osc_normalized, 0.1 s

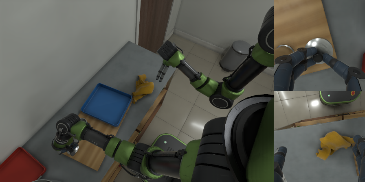R 397 -270 223, 0 0 -100, 0 100 0, 126, tips 0 -75 146, 12 74 147, -12 74 147. L 558 387 108, 1 0 -100, 18 98 0, 9, tips 0 13 144, 12 -13 146, -12 -12 146. Base. Camera 201 342 978, 28 -44 -85, -80 -60 4

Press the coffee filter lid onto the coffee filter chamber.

[0.000, 0.000, 0.000, 0.000, 0.000, 0.000, -1.00, 0.000, 0.000, 0.000, 0.000, 0.000, 0.000, 0.000, 0.000, 0.000, 0.008, -0.021, 0.101, 0.000, 0.000, 0.000, 1.00, 0.000, 0.000, 0.000, 0.000, 0.000, 0.000, 0.000, 0.000, 0.000, 0.000, 0.000, 0.000]
